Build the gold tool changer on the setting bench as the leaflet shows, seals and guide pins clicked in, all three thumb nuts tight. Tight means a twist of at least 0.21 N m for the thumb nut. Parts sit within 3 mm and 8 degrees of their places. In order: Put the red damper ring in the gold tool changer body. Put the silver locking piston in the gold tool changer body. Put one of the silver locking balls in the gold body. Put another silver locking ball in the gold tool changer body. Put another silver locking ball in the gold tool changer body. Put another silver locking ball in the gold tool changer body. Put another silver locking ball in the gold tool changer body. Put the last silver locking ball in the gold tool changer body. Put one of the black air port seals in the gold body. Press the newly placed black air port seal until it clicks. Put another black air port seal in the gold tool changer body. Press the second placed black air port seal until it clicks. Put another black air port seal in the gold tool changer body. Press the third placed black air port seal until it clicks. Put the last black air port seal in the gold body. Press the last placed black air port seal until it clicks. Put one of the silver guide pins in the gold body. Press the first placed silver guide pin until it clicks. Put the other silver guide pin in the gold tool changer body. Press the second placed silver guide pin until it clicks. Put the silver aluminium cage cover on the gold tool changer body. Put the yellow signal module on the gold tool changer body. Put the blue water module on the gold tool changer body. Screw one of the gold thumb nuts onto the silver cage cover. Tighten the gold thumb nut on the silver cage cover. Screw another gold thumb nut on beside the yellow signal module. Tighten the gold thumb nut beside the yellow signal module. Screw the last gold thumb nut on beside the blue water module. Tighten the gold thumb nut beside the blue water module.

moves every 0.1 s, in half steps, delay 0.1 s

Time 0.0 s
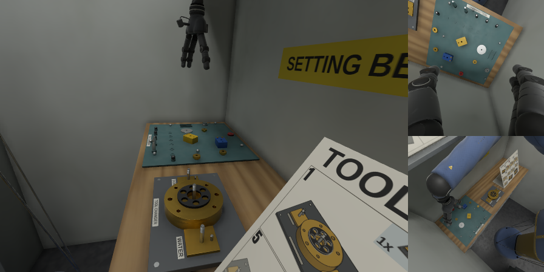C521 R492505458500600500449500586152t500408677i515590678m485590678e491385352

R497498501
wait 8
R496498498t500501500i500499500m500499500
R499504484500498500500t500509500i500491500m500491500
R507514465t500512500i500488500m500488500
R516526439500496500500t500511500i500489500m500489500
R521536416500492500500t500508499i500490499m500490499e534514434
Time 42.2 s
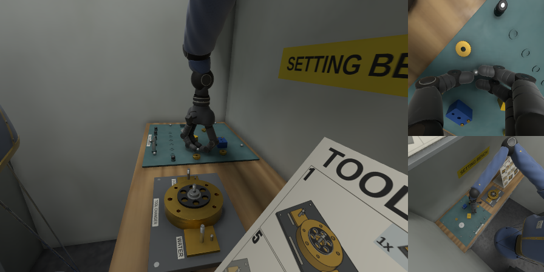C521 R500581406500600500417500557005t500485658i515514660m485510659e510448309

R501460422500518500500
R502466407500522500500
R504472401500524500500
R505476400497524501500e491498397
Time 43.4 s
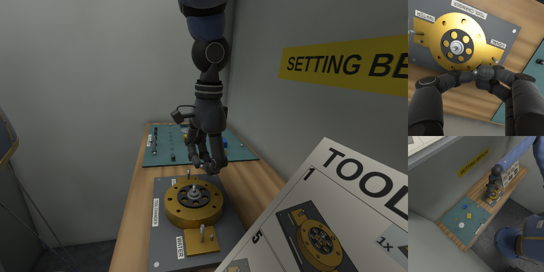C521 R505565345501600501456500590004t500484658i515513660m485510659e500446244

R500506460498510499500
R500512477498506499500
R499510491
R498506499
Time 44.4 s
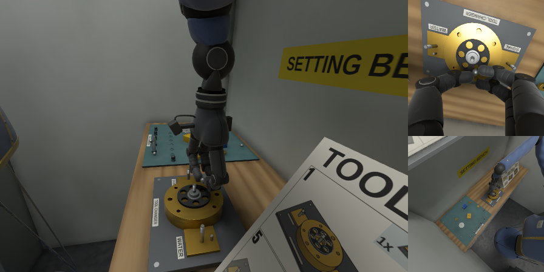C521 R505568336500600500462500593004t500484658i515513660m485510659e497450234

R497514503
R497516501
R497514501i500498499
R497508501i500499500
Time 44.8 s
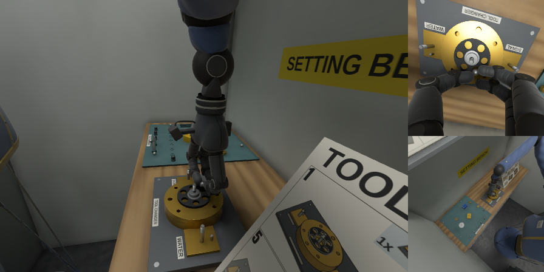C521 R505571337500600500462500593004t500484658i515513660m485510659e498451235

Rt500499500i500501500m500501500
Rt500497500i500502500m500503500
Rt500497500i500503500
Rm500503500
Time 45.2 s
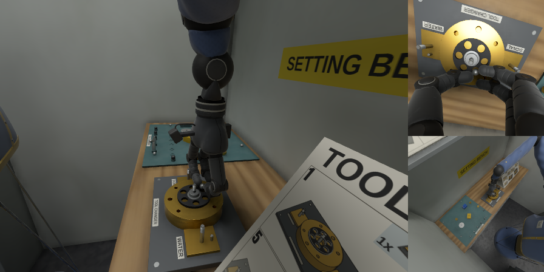C521 R505572337500600500462500593008t500483658i515514660m485511659e498452235

Rm500504501
hold
Rm500503501
hold
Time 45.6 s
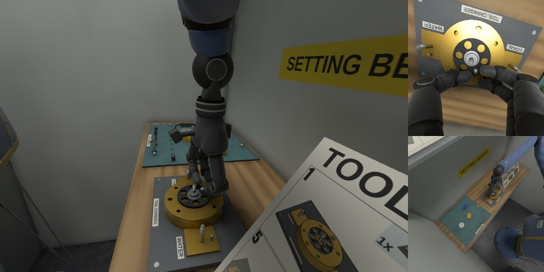C521 R505572337500600500462500593012t500481658i515516660m485515660e498452235

hold
R496484505t500501500
R493470514500496500500t500498500i500503500m500503500
R483468545500484500500e509472539
R473474580500472500500e520462573
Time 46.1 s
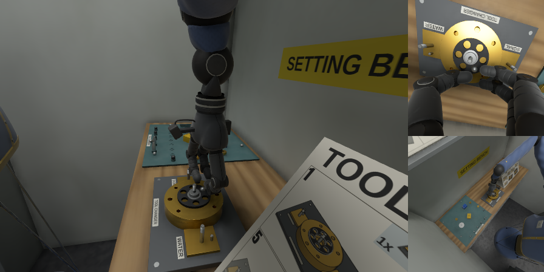C521 R505569338500600500461500592013t500482658i515517660m485517660e498451236

R468486599498468499500e528468598
R467496603500466500500e527480606
R466500605500464500500e527484601
R465502602502464501500e520484603
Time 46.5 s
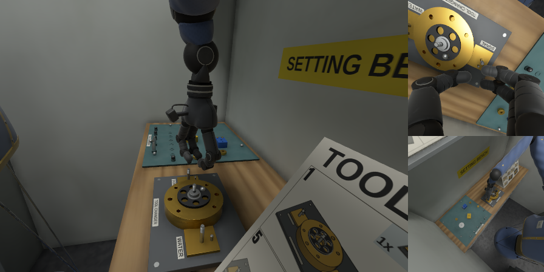C521 R499566358501600499441501581017t500479658i515519660m485519660e503442257

R464500604502464501500
R467500603502464501500
R466502605502464501500e508496605
R466502605502464501500e502492605
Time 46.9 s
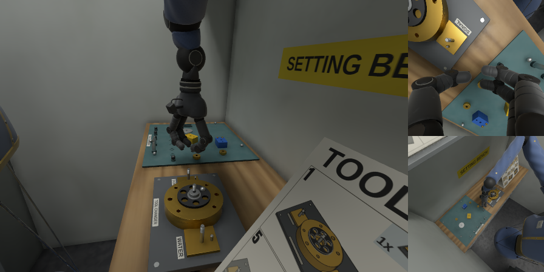C521 R492567380500600499421501562017t500479658i515519660m485519660e507439282

R464500604503464499500
R464500604503464499500
R467502603500464500500e492502604
R466502605500464500500e485498605
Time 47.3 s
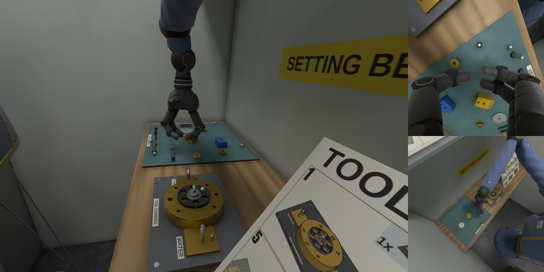C521 R484568403500600499408501538017t500479658i515519660m485519660e506437307

R466500605503464499500e481500599
R465502602503464499500e479504597
R465502602502464501500e474506599
R467502603502466501500e469506597
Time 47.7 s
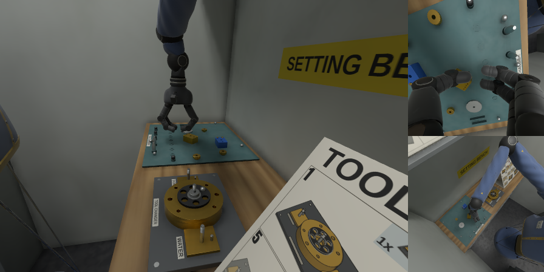C521 R477569426500600499401500511017t500479658i515519660m485519660e501436331

R466502605503464499500e465506596
R464502604503464499500e460508596
R465500602501466498500e457508593
R467502603501466498500e454510592
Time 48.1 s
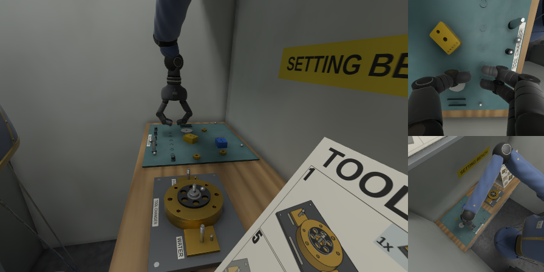C521 R470570449500600499401500484017t500479658i515519660m485519660e492436353

R467504601502466501500e451510588
R469506595502466501500
R473510580503472499500
R477514564503478499500
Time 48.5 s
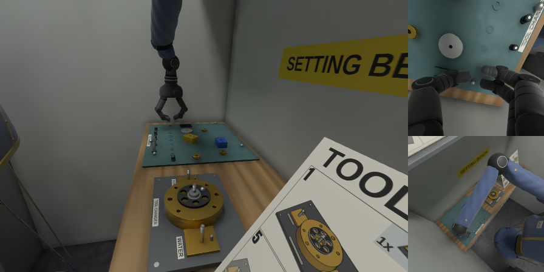C521 R463571471500600499409499459017t500479658i515519660m485519660e480438372

R484518543503486499500
R491520524503492499500
R497514509
R497506501
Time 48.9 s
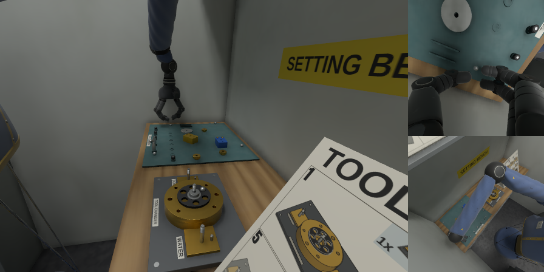C521 R460576481500600499415500448017t500479658i515519660m485519660e475442382

hold
R498500499
hold
hold
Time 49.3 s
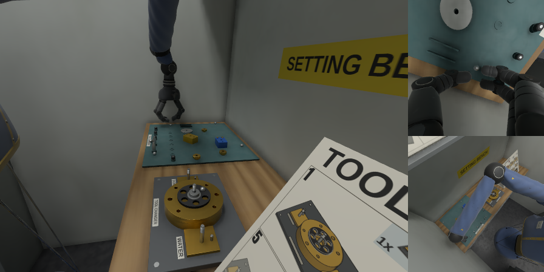C521 R460577481500600500415500448017t500479658i515519660m485519660e475443382

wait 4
R499498497
hold
hold
hold
R496508501
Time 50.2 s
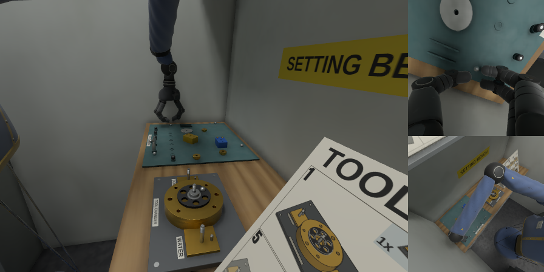C521 R460577481500600500415500448017t500479658i515519660m485519660e475443382

R494518498
R496524499
R498524499
R497518501500498500500
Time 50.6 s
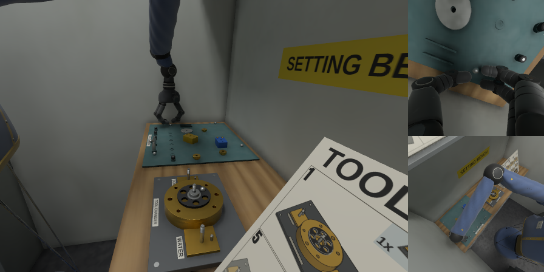C521 R460581481500600500415500448017t500479658i515519660m485519660e476445383

R497512501
R498506499
hold
Rt500505500i500496500m500496500
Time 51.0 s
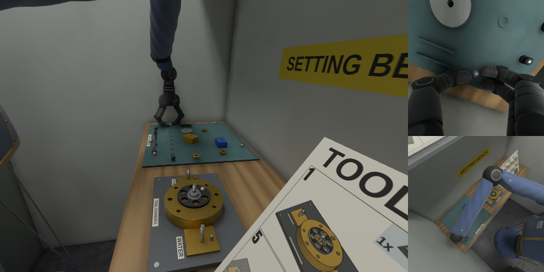C521 R459584481500600500415500447017t500479658i515519660m485519660e476447383

Rt500506500i500495500m500495500
hold
Rt500504500i500495500m500495500
Rt500498500i500500501m500496500
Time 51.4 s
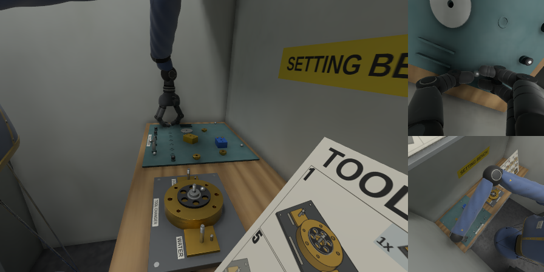C521 R459584481500600500415500447007t500485658i515515660m485514660e476447383

Ri500501500m500496500
Rm500495500
hold
Rt500502500i500499500m500501500
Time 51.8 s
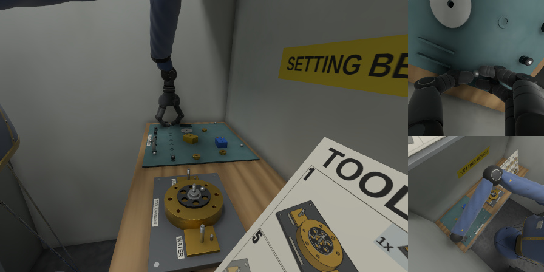C521 R459584481500600500415500447006t500483658i515515659m485509659e476447383

Ri500498500m500501500
hold
hold
R498488499t500501500i500498500
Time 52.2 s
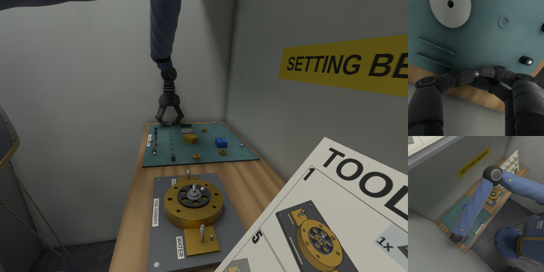C521 R460584481500600500415500447005t500484658i515514659m485509659e476447383

R498474493e496482494
R504464465500498500500t500502499
R509462435500496500500
R518470411500494500500i500498499
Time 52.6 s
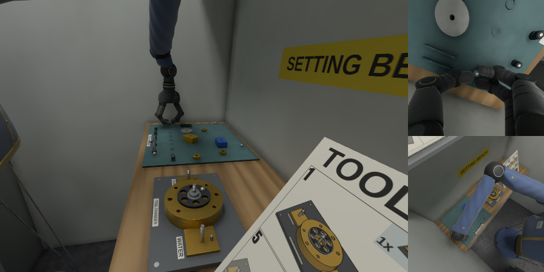C521 R460579476501600500416500446004t500485658i515514660m485509659e477443380

R521478397500492500500
R520484394499492502500e541472417
R520486394497494501500t500501500e535472417
R518486394497494501500e533476416
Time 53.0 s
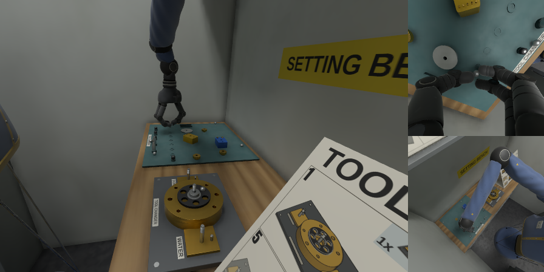C521 R465574454501600501419501442004t500485658i515514660m485509659e486435361

R520488394497492501500
R520486392498492499500
R520488394498492499500
R520486394497492501500e522482406
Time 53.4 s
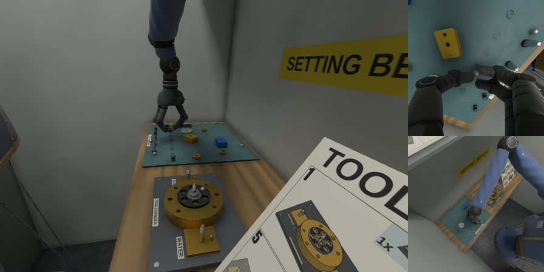C521 R470572430501600501422501437004t500485658i515514660m485509659e494430341

R520486394497494501500e518484404
R520486394498494499500e515484401
R520486394498492499500e511488400
R520488392497492501500e508490396
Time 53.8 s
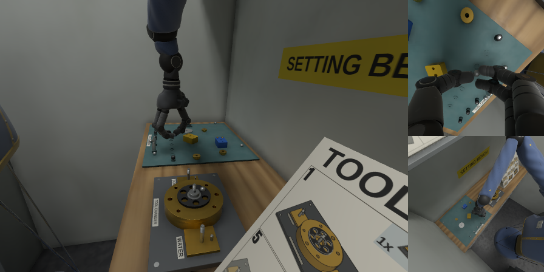C521 R475569407501600501426501433004t500485658i515514660m485509659e498425319

R519488396497494501500e506494396
R519486396498494499500e503496393
R519486396498492499500e498498390
R520486394497492501500e494500387
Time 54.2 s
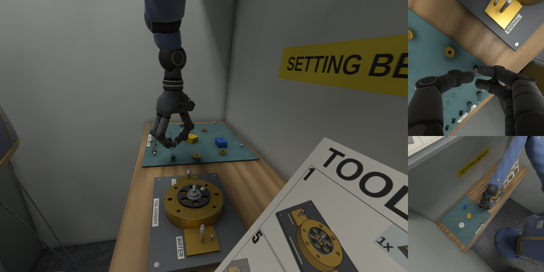C521 R480567383501600501429501429004t500485658i515514660m485509659e499423295

R518488394497492501500e491504386
R520486394498492499500e484506381
R520486394498494499500e479514382
R518488398498494499500e476518385
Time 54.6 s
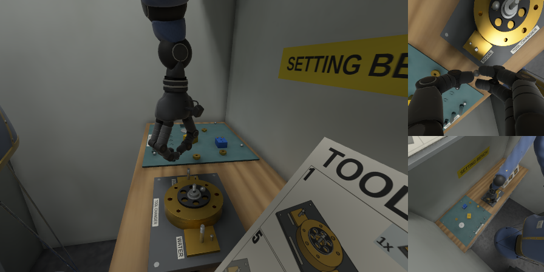C521 R485565360500600501434501425004t500485658i515514660m485509659e497423268

R519492402498494499500e477530389
R516498416498494499500e487554397
R513504430496494499500e500578406
R508512454e510578438
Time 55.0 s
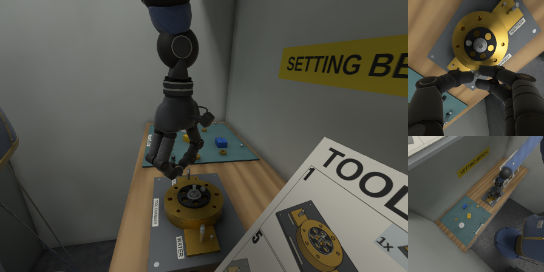C521 R489564340500600501438501422004t500485658i515514660m485509659e492431243

R505516474
R501512492
R498506499498500499500
hold
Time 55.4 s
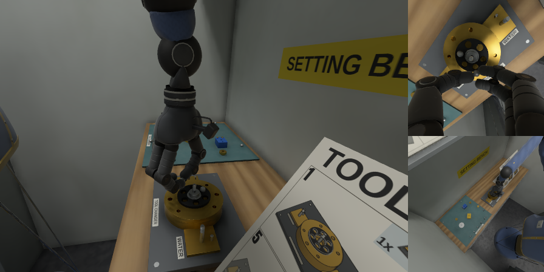C521 R490567334500600500438500421004t500485658i515514660m485509659e493441234

hold
hold
hold
hold
hold
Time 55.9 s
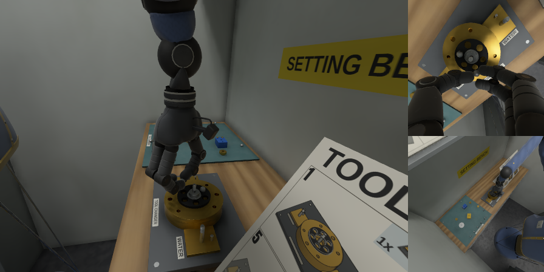C521 R490568334500600500438500421004t500485658i515514660m485509659e493441234

hold
hold
R497496503
hold
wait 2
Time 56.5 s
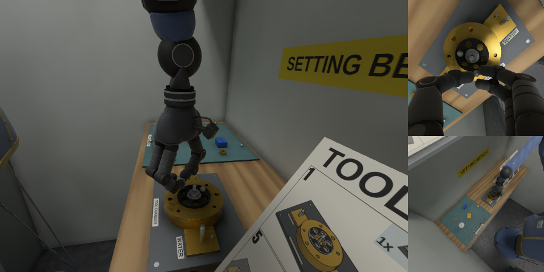C521 R490567334500600500438500421004t500485658i515514660m485509659e494441235

R499502502e505518493
R503506503e507526492
R503510503e509530493
R499512502e510532491
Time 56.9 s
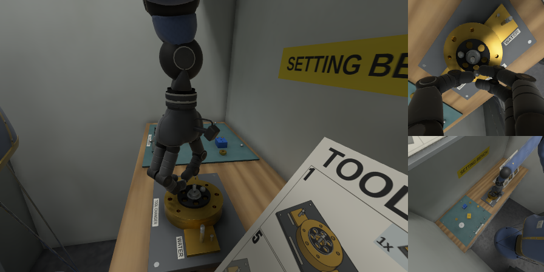C521 R491569335500600500438500421004t500485658i515514660m485509659e494443234

R497514501
R497512501
R497506501i500499500
Rt500499500i500501500m500501500
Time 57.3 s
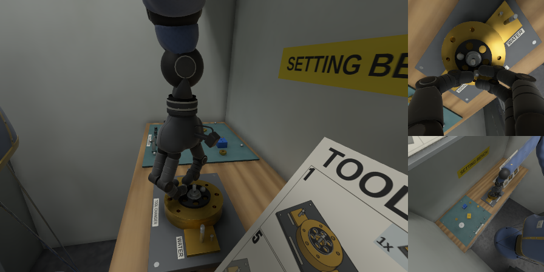C521 R491572335500600500438500421004t500485658i515514660m485509659e496447235

Rt500497500i500502500m500503500
Rt500496500i500503500m500504500
Rm500504500
Rt500499500i500501500m500505500
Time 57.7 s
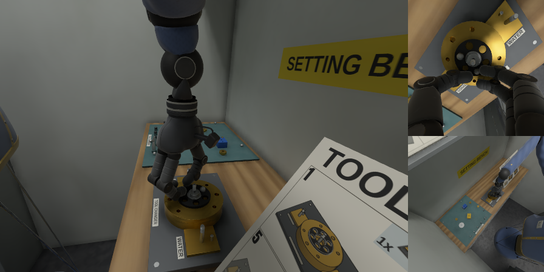C521 R491572335500600500438500421010t500482658i515516660m485512659e496448235

hold
Rt500501500m500503501
hold
hold
R495482502
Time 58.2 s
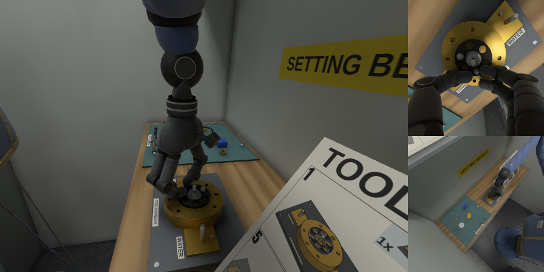C521 R491572335500600500438500421012t500482658i515517660m485516660e496448235

R492470510t500497500i500502500m500503500
R477468539500504500500
R461476571500508500500t500498500i500502500m500502500e520466573
R454488592500508500500e527466600
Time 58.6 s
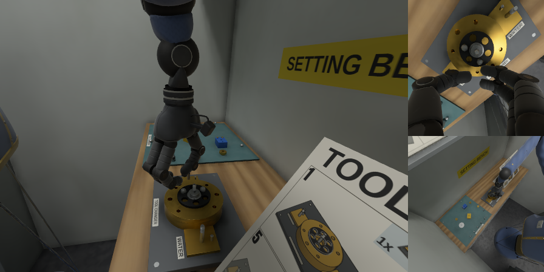C521 R488567340500600500437500423016t500480658i515518660m485519660e497445238

R450500597500508500500e530476609
R450506597500508500500e530486611
R450508597502510501500e525490613
R449508594502510501500e520494609
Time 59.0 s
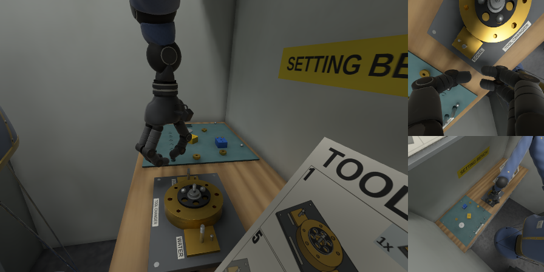C521 R478567361501600499432500427017t500480658i515519660m485519660e503437264

R448508596502508501500e514498612
R450510595502508501500e509502610
R453512589502508501500e508508601
R460514575502508501500e505512585
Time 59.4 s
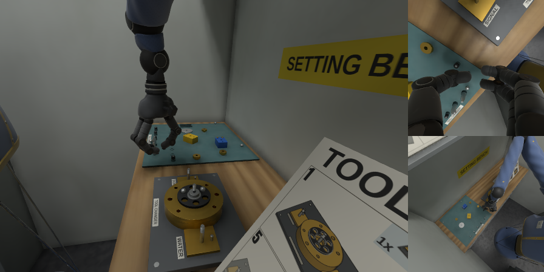C521 R467570382501600499427500431017t500480658i515519660m485519660e505435291

R470518559502506501500
R479520539502504501500
R485520522
R492514510
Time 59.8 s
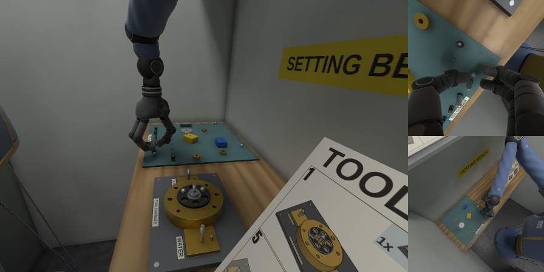C521 R461575393500600499424499435017t500480658i515519660m485519660e506437308

R497506503
hold
hold
hold
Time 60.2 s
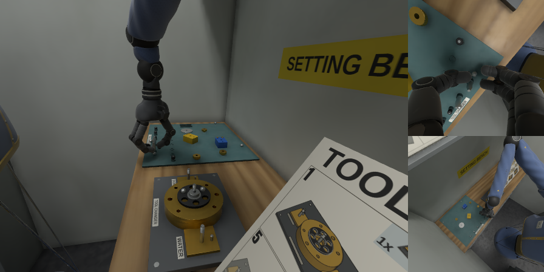C521 R461576394500600500424500434017t500480658i515519660m485519660e506439310

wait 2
R497510503
R497522508
R497528508
R499526504
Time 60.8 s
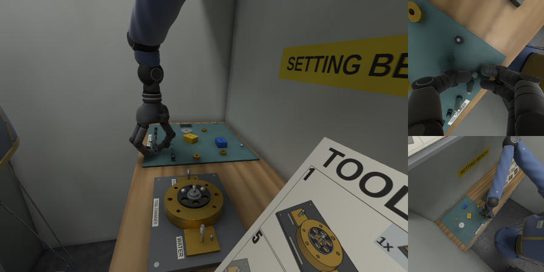C521 R461580395500600500425500434017t500480658i515519660m485519660e507441312

R498520499
R498514499e504508501
R498506499
Rt500505500i500496500m500496500
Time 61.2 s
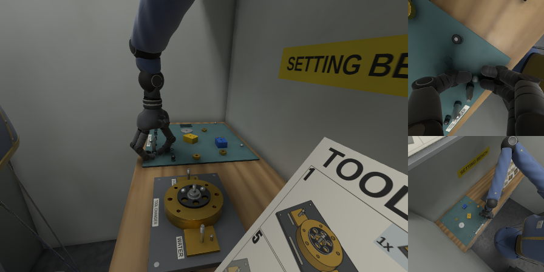C521 R461584395500600500425500434016t500480658i515518660m485519660e508444314

Ri500495500
Rt500505501m500496501
Rt500503501i500496501m500496501
R497502501t500499501i500496501m500501501
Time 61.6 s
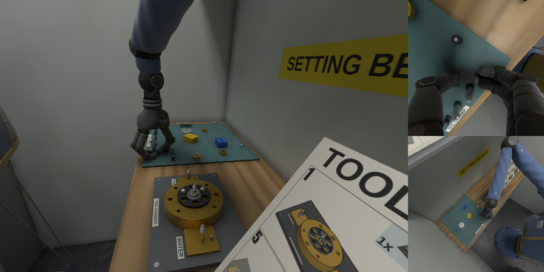C521 R461584394500600500424500434007t500485658i515514659m485515660e508444314

Rt500497500i500496500
Ri500495500
Rt500500501i500501500m500500501
Rt500502500i500501500m500499500
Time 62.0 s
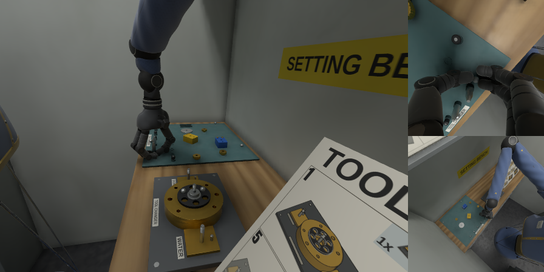C521 R461584394500600500424500434006t500483658i515509659m485515659e508444314

hold
hold
hold
R498490499
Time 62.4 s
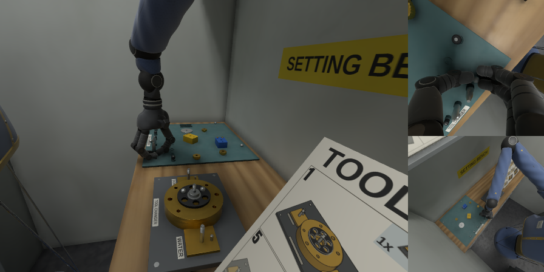C521 R461584395500600500425500434005t500485658i515510659m485515659e508444314

R499478496
R511464476501502498500
R524458451500504500500m500498500
R535460428500504500500e498482395
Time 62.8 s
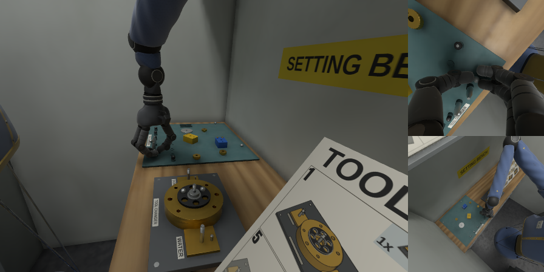C521 R463579391501600500424500435005t500485658i515510659m485515660e507441309

R544466416500504500500e494484383
R547470413498506499500t500501500i500499500
R547472413498506499500
R547474413498506499500e485506379
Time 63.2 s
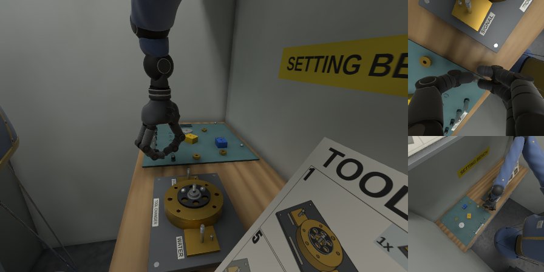C521 R473572373500600500421501438005t500485658i515510659m485514660e506438285

R547476413498506499500m500498499e479504377
R548476411498506499500e474510380
R546474410498506499500e471516383
R548474411498506499500e465520385
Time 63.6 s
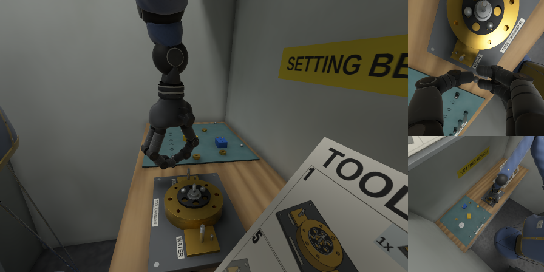C521 R484567353500600501419500442004t500485658i515509659m485514660e502439257

R547476413498506499500t500502499e463524391
R546480415498506499500e462528399
R542486420
R536498432496504499500t500501500
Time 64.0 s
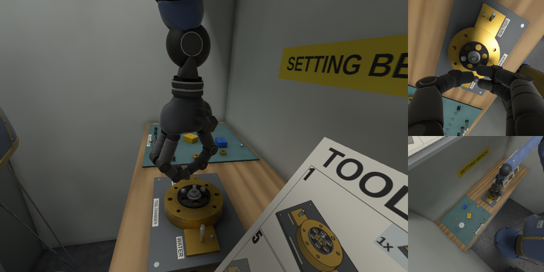C521 R495563334500600501416500445004t500485658i515509659m485514660e494444232

R528512446496504499500
R517518470
R507520486
R501514496
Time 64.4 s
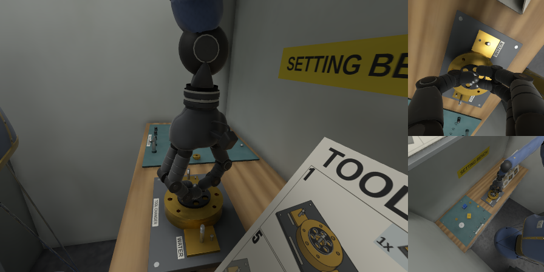C521 R501566324500600500415500447004t500485658i515509659m485514660e490451221

R498508499e500502500
hold
hold
hold
